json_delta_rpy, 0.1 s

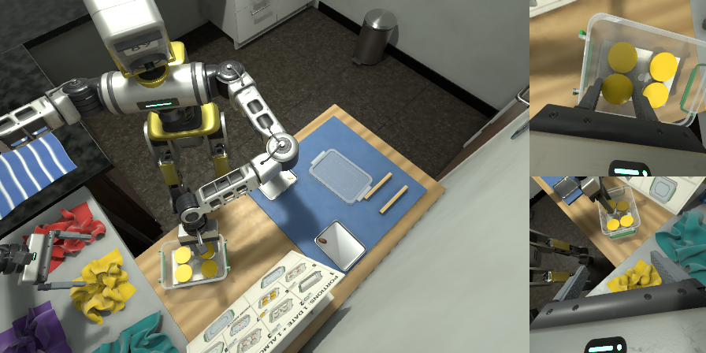R 511 -226 199, -1 71 -71, 100 1 0, 110. L 498 71 63, 31 1 -95, 1 -100 0, 52. Base. Camera 725 230 960, -45 6 -89, 15 99 -1

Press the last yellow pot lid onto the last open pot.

{"left": {"position": {"x": -0.2, "y": -0.1, "z": -3.6}, "grip": 0.38}}
